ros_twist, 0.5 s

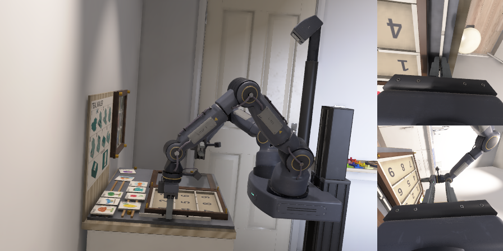R 402 -17 1037, -2 100 0, 0 0 100, 25. L 522 347 870, 1 0 -100, -1 100 0, 5. Base. Camera 521 1636 1332, -3 -99 -11, -100 2 8

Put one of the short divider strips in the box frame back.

right_twist: {linear: {x: 0.000, y: 0.000, z: 0.000}, angular: {x: 0.00, y: 0.00, z: 0.00}}
right_gripper: {position: 0.025}
left_twist: {linear: {x: -0.006, y: -0.034, z: 0.130}, angular: {x: -0.17, y: 0.01, z: 0.00}}
left_gripper: {position: 0.005}
cmd_vel: {linear: {x: 0.000, y: 0.000}, angular: {z: 0.000}}
